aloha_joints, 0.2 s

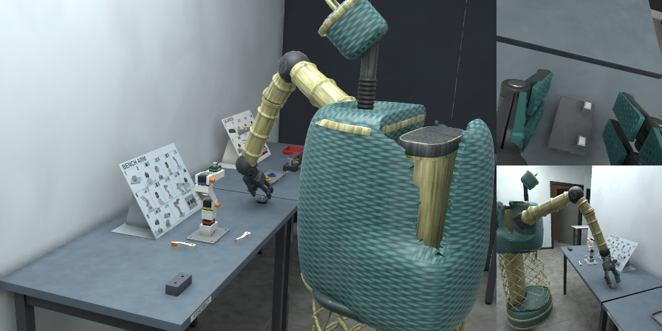R joints 120 20 -7 92 86 43 142, 778 -633 53, 12 -72 -68, -99 -17 1, 63. Torso joints 661. Base. Camera -513 1289 764, 56 -79 -25, -81 -59 3
[2.101, 0.351, -0.119, 1.603, 1.500, 0.752, 2.471, 0.56, 0.661, 0.000, 0.000, 0.000]

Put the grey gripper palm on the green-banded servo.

[2.071, 0.351, -0.124, 1.584, 1.494, 0.737, 2.483, 0.47, 0.660, 0.000, 0.000, 0.000]
